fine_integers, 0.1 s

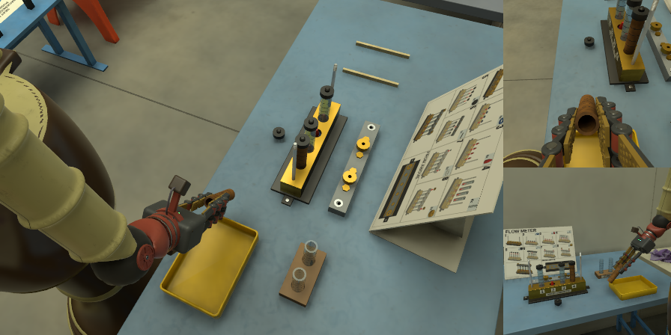R 430 96 961, 12 69 -71, 99 -17 1, 23. Camera 648 -201 1668, -20 48 -86, 96 28 -7
42979,9646,96084,-19315,-16410,-7982,2290

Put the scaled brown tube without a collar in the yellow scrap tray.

41748,4297,95242,-18387,-15532,-8949,1677
